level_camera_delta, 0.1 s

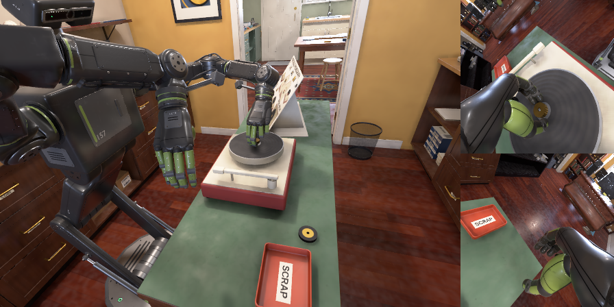R -115 301 403, 0 100 0, 11 0 -99, 60, tips 15 9 124, 21 84 125, 4 84 125, -12 85 122, -27 83 111. L 53 420 721, 0 100 0, 40 0 92, 32, tips 15 -23 124, 24 -70 125, 7 -71 125, -10 -40 66, -21 -39 60. Base. Camera 1377, -5 55 84, 100 9 0

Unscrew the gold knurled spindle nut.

R500500500500500500499t500501500i500501500m500500500r500500500l499503498 L500500499501498500476t500490500i500505500m500511500r500500500l500500500 B500500500
